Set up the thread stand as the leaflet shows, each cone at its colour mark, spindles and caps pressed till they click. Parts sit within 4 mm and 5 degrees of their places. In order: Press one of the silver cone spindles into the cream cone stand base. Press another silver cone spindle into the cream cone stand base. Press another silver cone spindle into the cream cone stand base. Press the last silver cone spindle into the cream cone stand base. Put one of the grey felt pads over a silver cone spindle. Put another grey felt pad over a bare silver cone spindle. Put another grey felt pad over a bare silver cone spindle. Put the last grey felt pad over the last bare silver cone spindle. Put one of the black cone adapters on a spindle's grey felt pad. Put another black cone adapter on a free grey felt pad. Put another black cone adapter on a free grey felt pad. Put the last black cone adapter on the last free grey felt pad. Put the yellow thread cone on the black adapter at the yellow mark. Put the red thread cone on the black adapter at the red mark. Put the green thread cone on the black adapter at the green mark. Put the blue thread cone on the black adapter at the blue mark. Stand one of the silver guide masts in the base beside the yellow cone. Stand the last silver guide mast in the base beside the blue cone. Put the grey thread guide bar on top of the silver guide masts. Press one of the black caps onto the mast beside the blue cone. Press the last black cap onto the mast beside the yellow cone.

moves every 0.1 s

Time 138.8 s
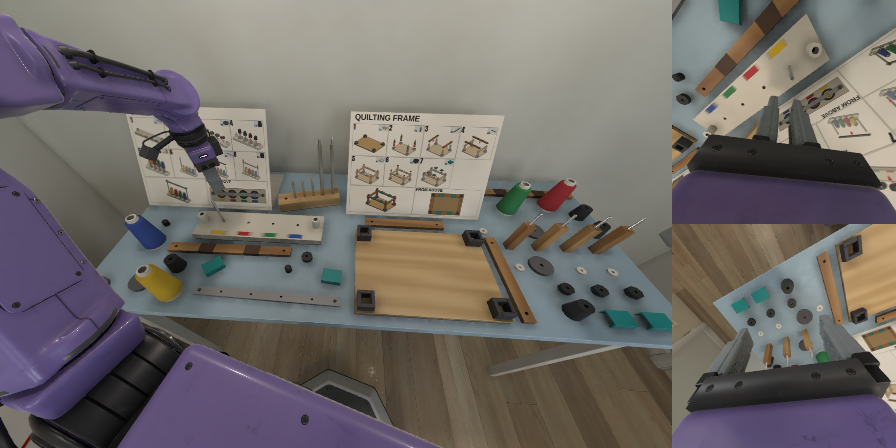C550 R643571298500600500405500532094e623541220 L419597365499600500438500579019e422510287

L551501523
L553502523500500499504
L553502523
L553503523501500499497
L552503523
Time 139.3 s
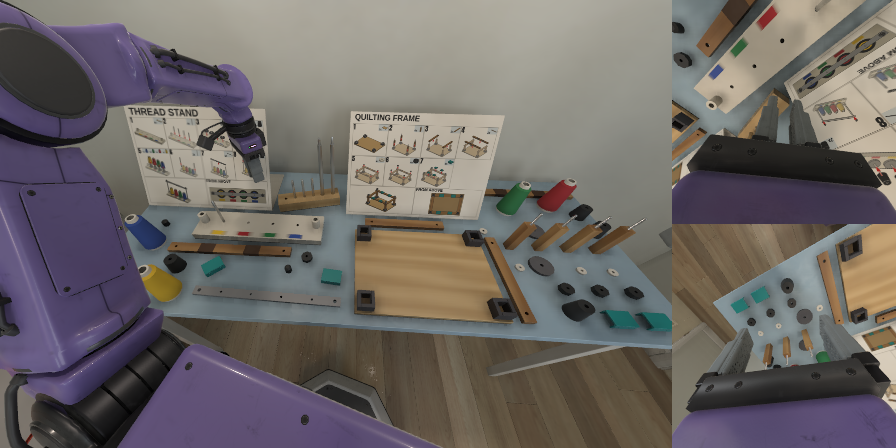C550 R643571298500600500405500532094e623541220 L445598376500600500438500579020e435514297

L552503523
L548504522
L542507519500500500500
L528510513
L515511507
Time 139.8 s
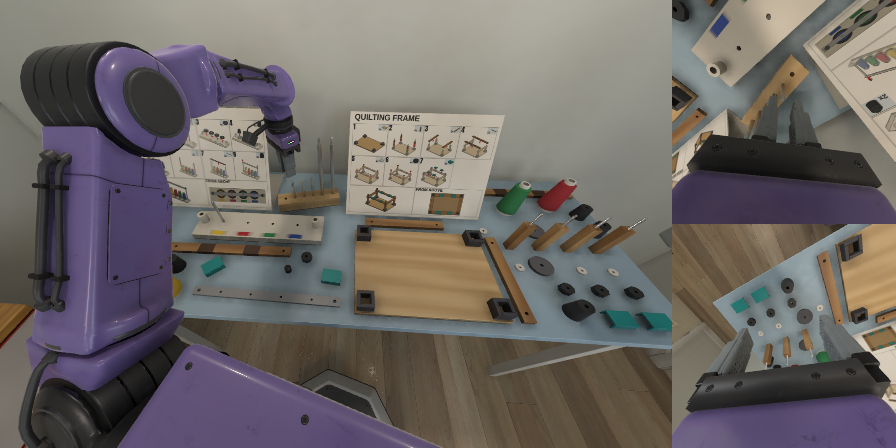C550 R643572298500600500405500532094e623541220 L463600384499600499438500578020e446521306

L505508502
hold
L499501500
hold
hold
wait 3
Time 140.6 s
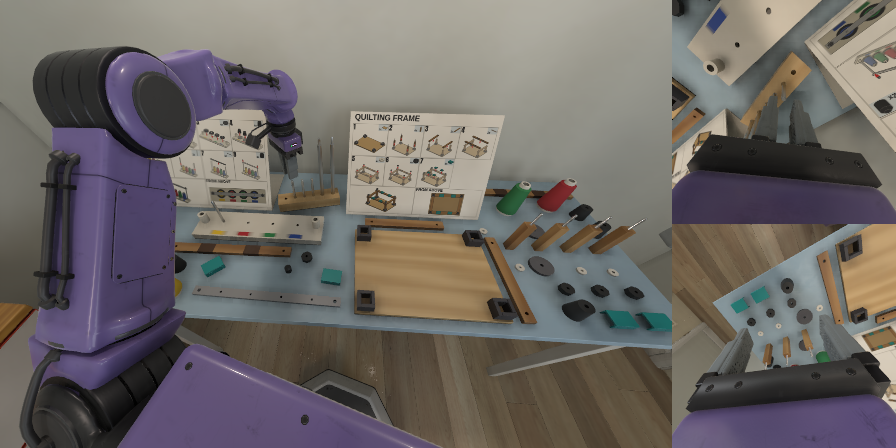C550 R643572298500600500405500532094e623541220 L465602385500600500438500579020e447522307

L500504500
L500508500
L500516500
L500520500
L499522500
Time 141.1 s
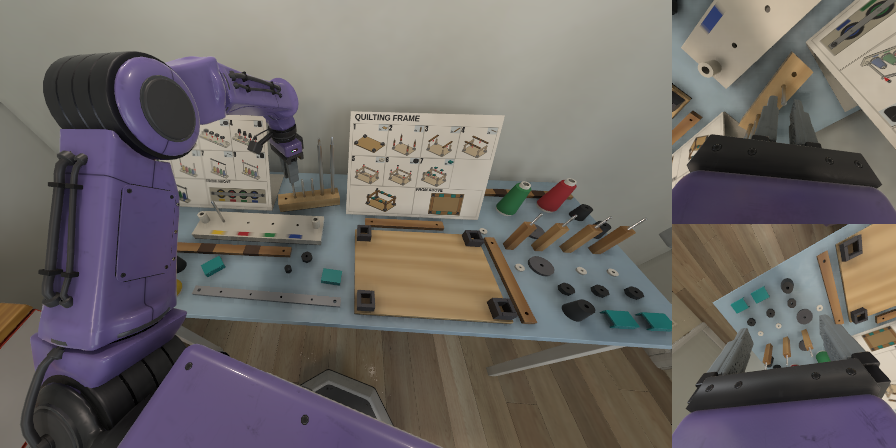C550 R643571298500600500405500532094e623541220 L465607385500600500438500579020e447524308

L499520500
L500514500
L500509500
hold
hold
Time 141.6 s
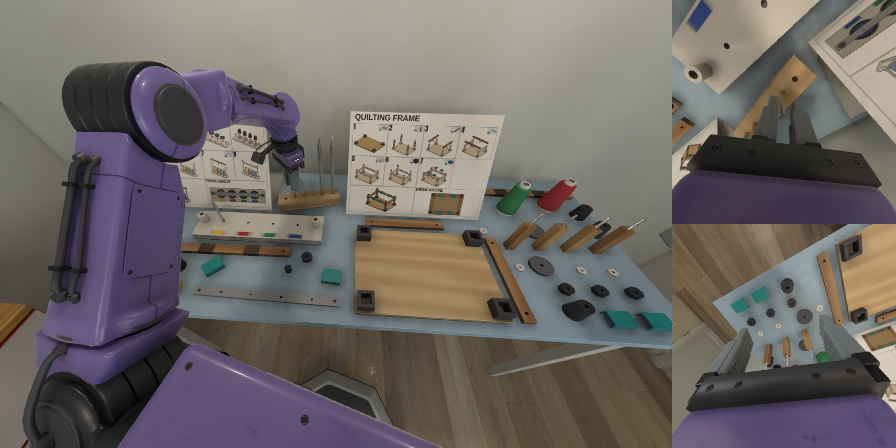C550 R643572298500600500405500532094e623541220 L465613385500600500438500579020e448525310

hold
L500500499500500500480
hold
hold
hold
L500496500
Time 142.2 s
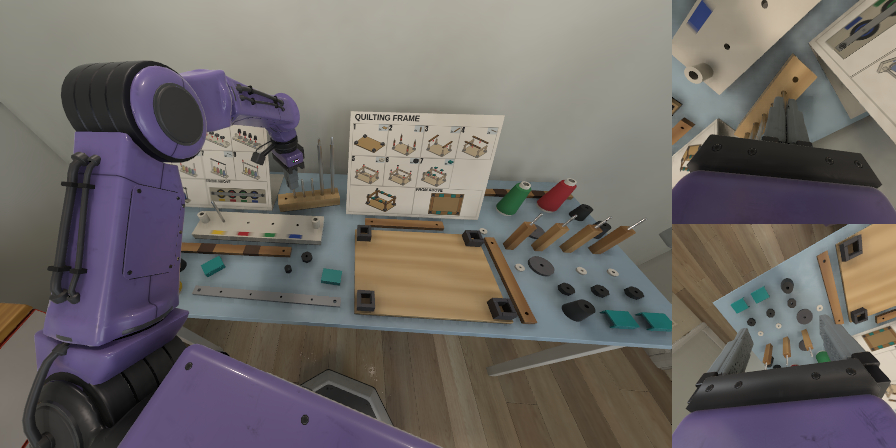C550 R643572298500600500405500532094e623541220 L465613385500600500438500579006e448525310

L500490500
L500479500
L500468500
L496464497
L488468491
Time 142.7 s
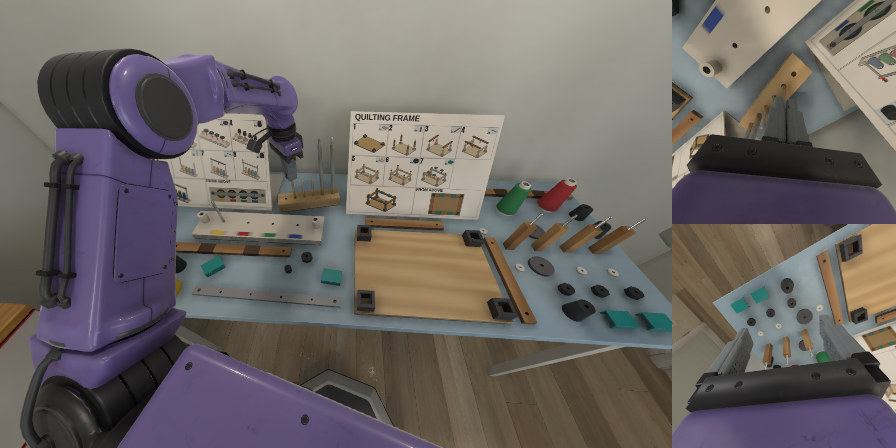C550 R643572298500600500405500532094e623541220 L464603384500600500438500579006e447522307

L476479483
L465492474
L456502468
L453506465
L452507465
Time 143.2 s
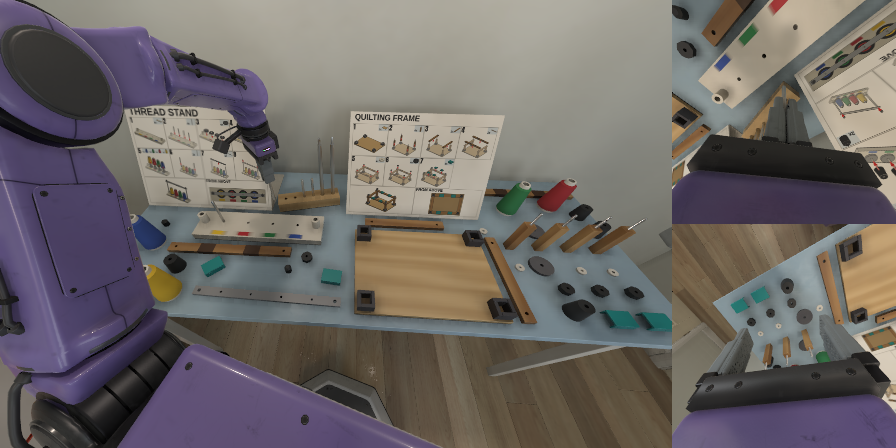C550 R643571298500600500405500532094e623541220 L449599373500600500438500578006e437513296

L453507465
L459509469
L469514477
L481516486
L491515494
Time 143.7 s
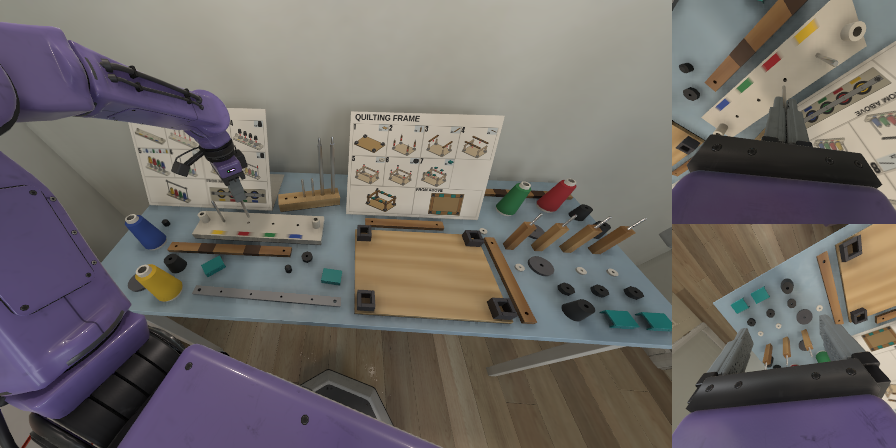C550 R643571298500600500405500532094e624541220 L432605361500600500438500579006e427509288

L497510499
hold
L500502500
hold
hold
hold
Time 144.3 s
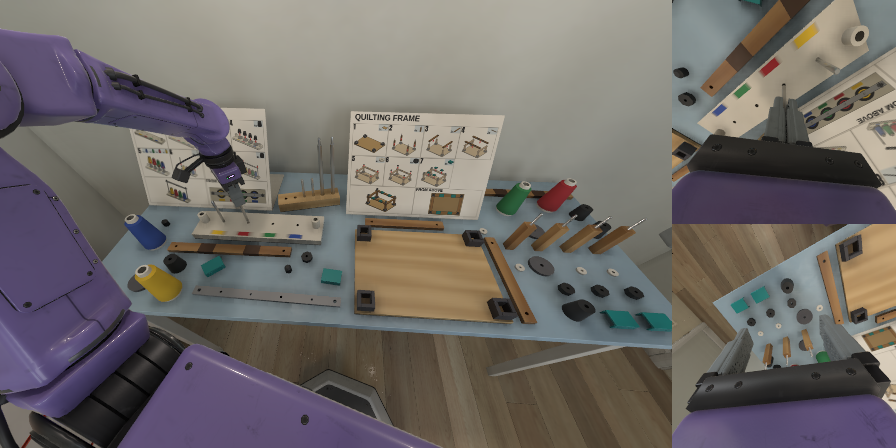C550 R643572298500600500405500532094e623541220 L431607360500600500438500579006e427510288

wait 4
L499501499
L499502499
L499504499
L500506500
L500507500
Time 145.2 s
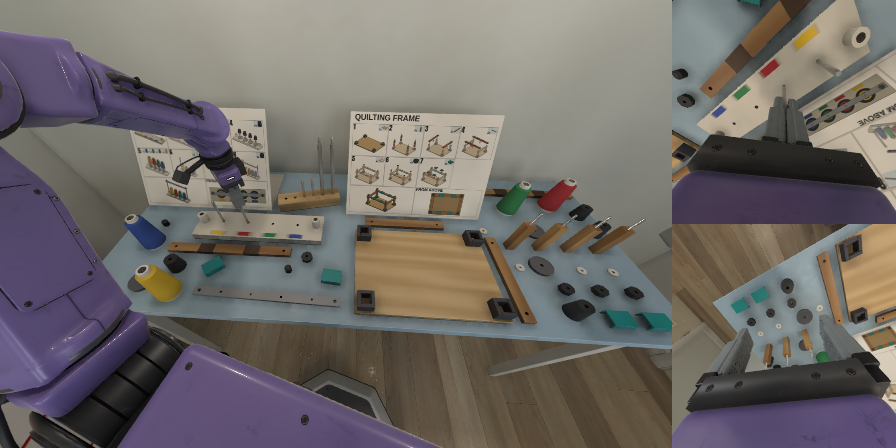C550 R643571298500600500405500532094e623541220 L431609360500600500438500579006e427510289

L500507500
L500506500
L500506500
L500506500
L500507500
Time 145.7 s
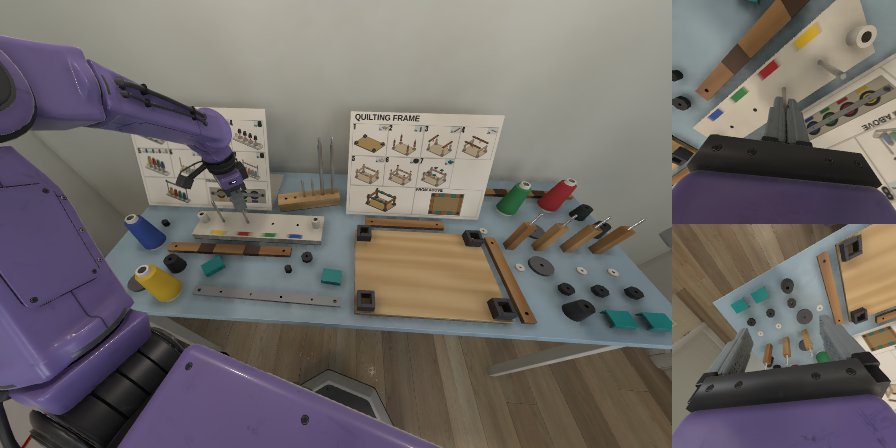C550 R643571298500600500405500532094e623541220 L431612360500600500438500579006e427511290

L500507500
L500505499
hold
L500505500
hold
L500500501
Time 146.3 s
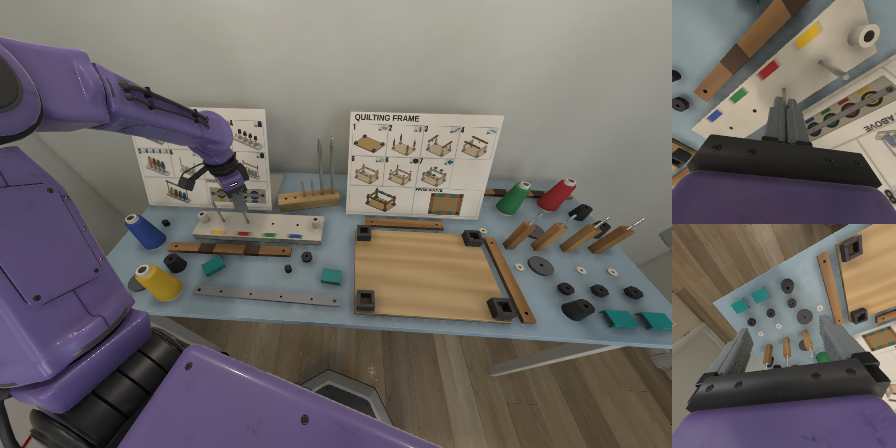C550 R643572298500600500405500532094e623541220 L431613361500600500438500579006e427511291

L500500500
hold
hold
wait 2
L500500500500500500514
L500501500500500500513
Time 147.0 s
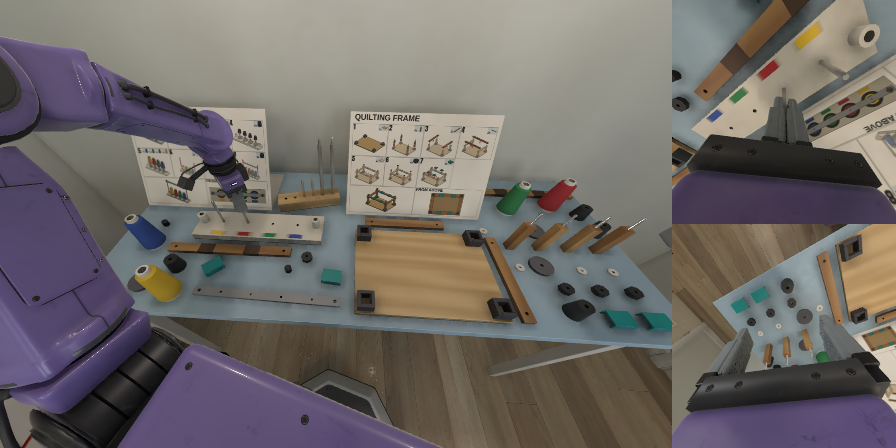C550 R643571298500600500405500532094e623540220 L431613360500600500438500579011e427511291

hold
hold
hold
L499495499
L499487499
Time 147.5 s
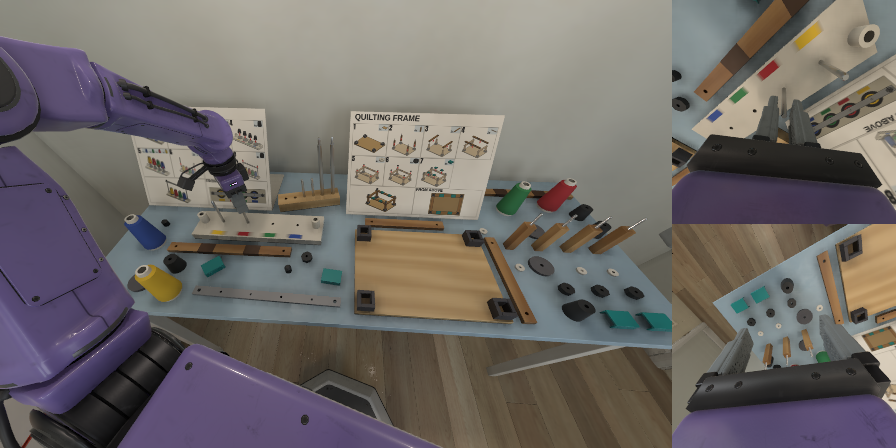C550 R643572298500600500405500532094e623540220 L431612360500600500438500579019e427511290

L501476501
L504466503500501499500
L513466508501503498500
L525475516502506497500
L536487523502509496500
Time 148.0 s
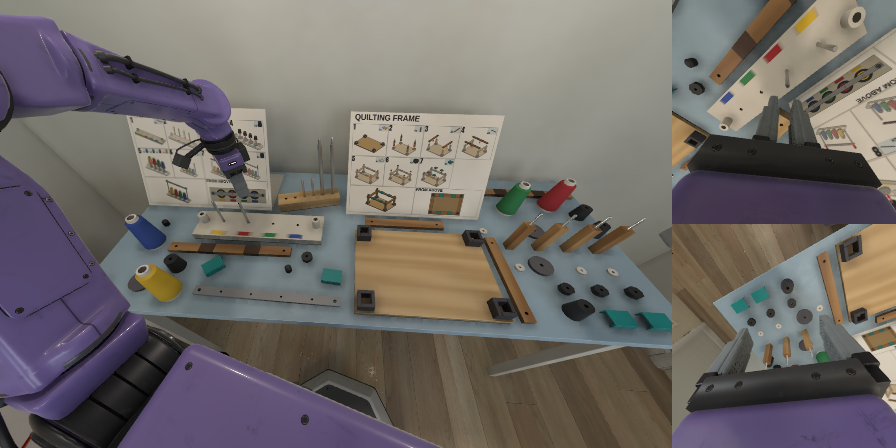C550 R643571298500600500405500532094e623541220 L435600363502600501441500581019e428509287

L544496528502511495504
L548500530502511495500
L549500531503511495497
L549500531503512494500
L549499531504512494500
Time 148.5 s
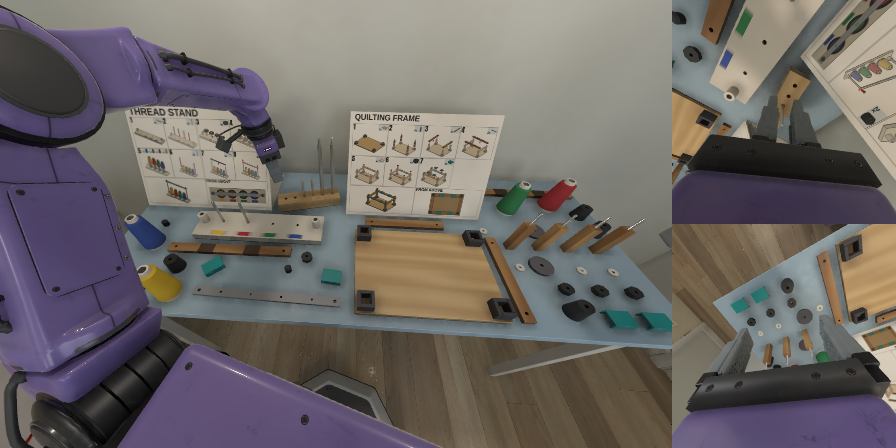C550 R643571298500600500405500532094e623541220 L459599378510599503458501591020e433515298

L545502528503511494500
L539505524503509495500
L527509517502506496500
L514510509502504498504
L505509503
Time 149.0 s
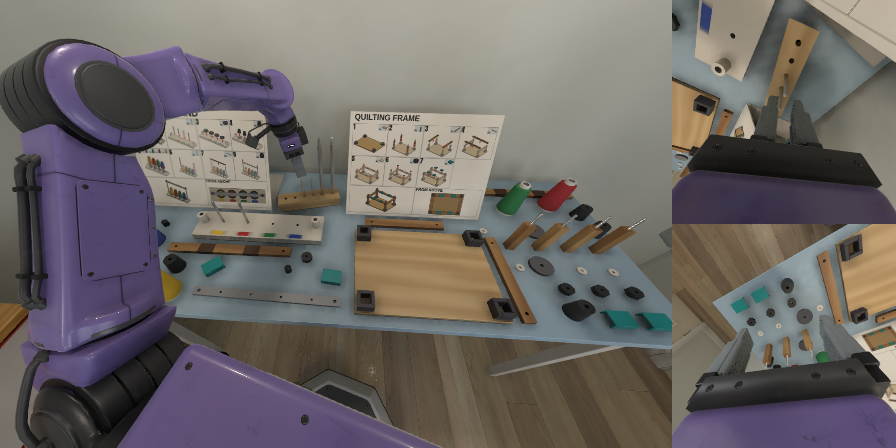C550 R643572298500600500405500532094e623541220 L472602386516599505469501595024e438522307

hold
L500501500500500500497
hold
hold
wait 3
L500500500
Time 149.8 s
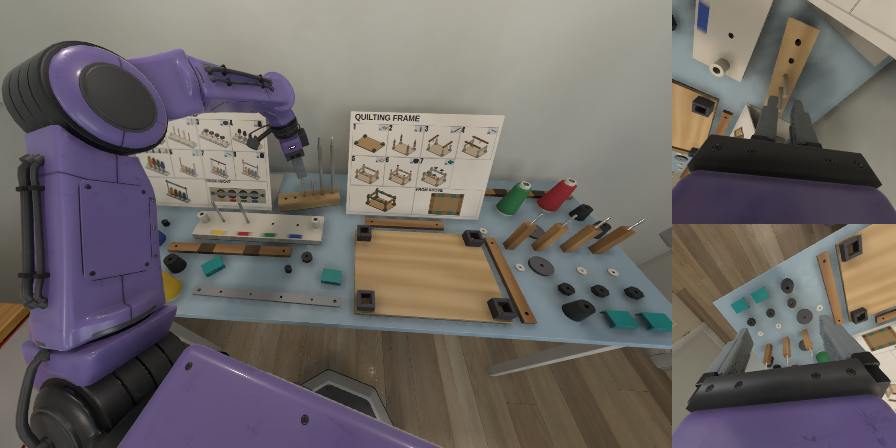C550 R643572298500600500405500532094e623541220 L472602386516599505469500595021e438523307

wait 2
L500504500
L500508500
L500516500
L500521500
L499522500
